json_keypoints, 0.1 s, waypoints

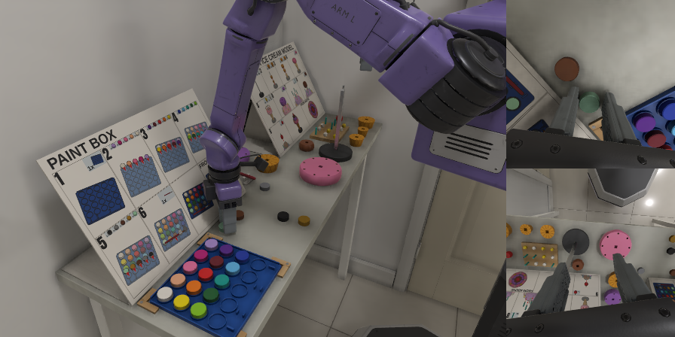R 385 -127 1089, 0 0 -100, -50 87 0, 60. L 441 326 799, -1 0 -100, -87 50 0, 34. Base. Camera -70 778 1335, 60 -63 -50, -73 -69 0
{"right": {"points": [384.4, -127.4, 1208.9, 404.5, -161.5, 1088.8, 364.7, -92.4, 1089.0]}, "left": {"points": [441.1, 326.2, 919.4, 417.3, 339.3, 799.5, 463.7, 312.6, 799.3]}, "base": [0.0, 0.0, 0.000]}

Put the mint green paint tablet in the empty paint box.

{"right": {"points": [384.6, -126.7, 1208.2, 403.6, -161.8, 1088.2, 364.8, -92.1, 1088.2]}, "left": {"points": [440.9, 324.4, 919.4, 417.9, 338.2, 799.4, 464.3, 311.5, 799.4]}, "base": [0.8, -0.1, 0.000]}
